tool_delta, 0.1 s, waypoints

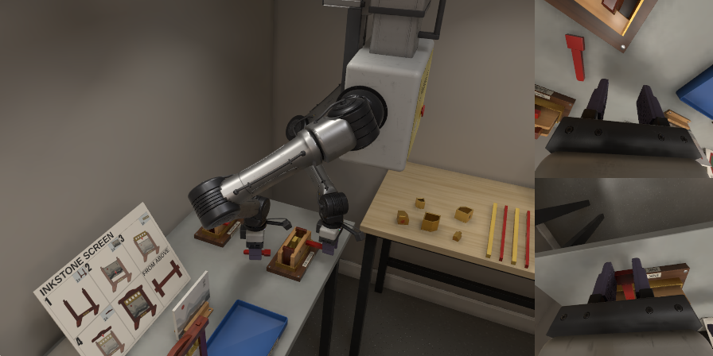R 210 1044 1226, 0 100 0, -43 0 -90, 27. L -35 1020 1181, 0 100 0, -5 0 -100, 46. Base. Camera 1114, 0 53 85, 100 0 0

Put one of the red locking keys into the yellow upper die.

R492500500500499501473 L500501499500500499500 B500500500
